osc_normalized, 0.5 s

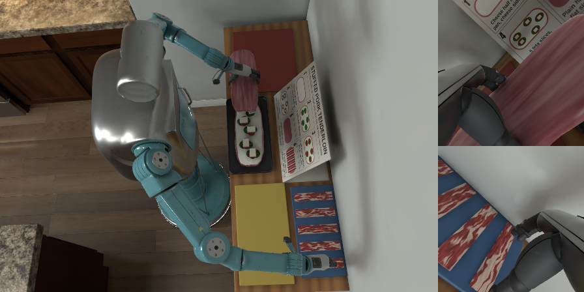R 522 -543 917, 0 0 -100, 100 -7 0, 96, tips 15 -13 123, 21 106 124, 4 106 125. L 373 269 933, 9 5 -99, -99 11 -9, 96, tips 19 25 116, 25 -107 122, 3 -103 123. Base. Camera 288 -636 2367, -4 39 -92, 99 -11 -9

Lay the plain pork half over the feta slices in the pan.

[0.000, 0.000, 0.000, 0.000, 0.000, 0.000, -1.00, 0.000, 0.000, 0.000, 0.000, 0.000, 0.000, 0.000, 0.000, 0.000, -0.036, -0.618, -0.003, 0.000, 0.000, 0.000, -1.00, 0.000, 0.000, 0.000, 0.000, 0.000, 0.000, 0.000, 0.000, 0.000, 0.000, 0.000, 0.000]
